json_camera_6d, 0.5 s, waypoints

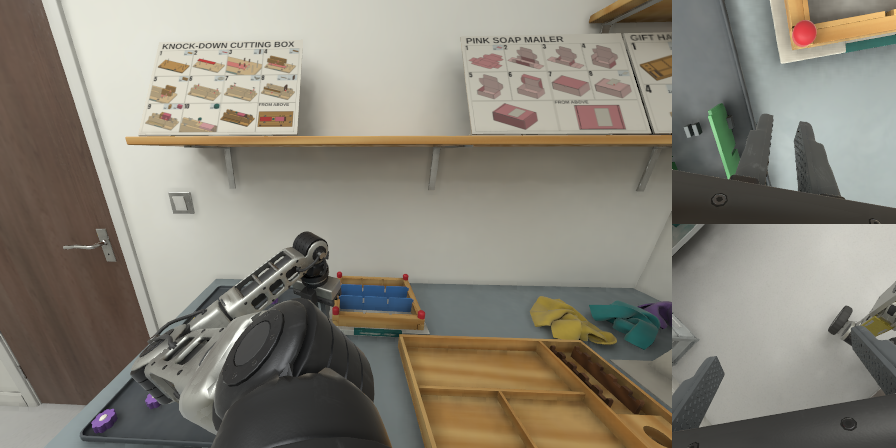R 279 292 -260, -26 96 -10, -84 -17 52, 110. L -40 237 586, 8 89 46, 89 14 -43, 20. Base. Head 80 18. Camera 524, 0 -95 -31
{"right": {"position": [0.279, 0.292, -0.260], "rotation": [-0.481, -0.217, -0.849, -0.838, -0.171, 0.519], "gripper": 0.110}, "left": {"position": [-0.040, 0.237, 0.586], "rotation": [0.445, -0.441, 0.780, 0.892, 0.143, -0.428], "gripper": 0.020}, "base": [0.000, 0.000, 0.000], "head": [1.395, 0.312]}

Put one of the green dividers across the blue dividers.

{"right": {"position": [0.279, 0.292, -0.261], "rotation": [-0.481, -0.217, -0.849, -0.838, -0.172, 0.519], "gripper": 0.110}, "left": {"position": [-0.121, 0.295, 0.527], "rotation": [0.042, -0.470, 0.882, 0.999, 0.015, -0.040], "gripper": 0.020}, "base": [0.000, 0.000, 0.000], "head": [1.394, 0.312]}
